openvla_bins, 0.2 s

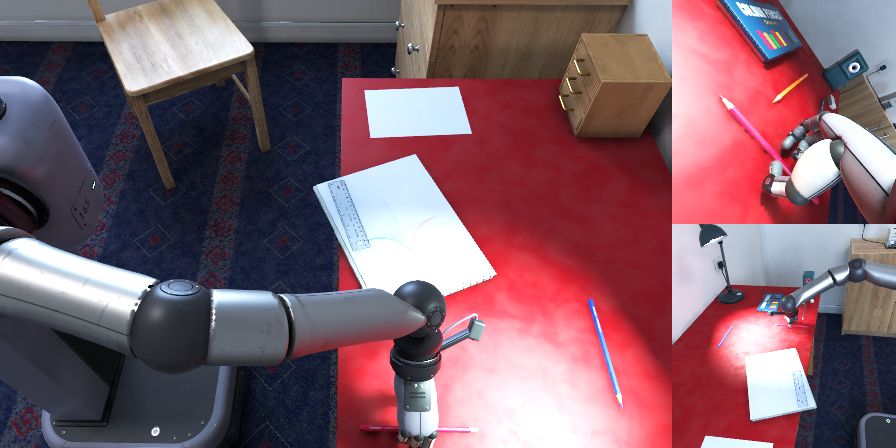R 115 287 752, 1 59 81, -1 81 -59, 10, tips 14 24 91, 15 55 92, 5 37 62, -8 34 56. Camera 1523, -1 -59 -81

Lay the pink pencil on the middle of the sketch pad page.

128 129 129 128 128 128 31 128 128 128 128 128 128 128 128 128 128 128 128
